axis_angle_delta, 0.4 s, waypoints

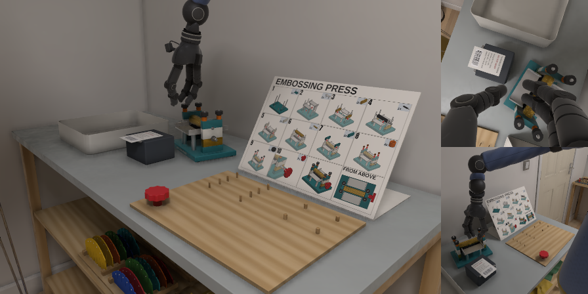R 717 29 191, -9 23 -97, 94 33 -1, 28, tips 0 -26 177, 15 25 178, -15 25 178. Base. Camera 106 -975 389, 58 76 -29, 79 -61 0

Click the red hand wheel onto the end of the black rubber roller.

position: -9.7 -11.6 -2.0; rotation: 0.75 0.30 0.58 19.1; gripper: 2.9; thumb: 0.0 0.0 0.0; index: 0.0 0.0 0.0; middle: 0.0 0.1 0.0
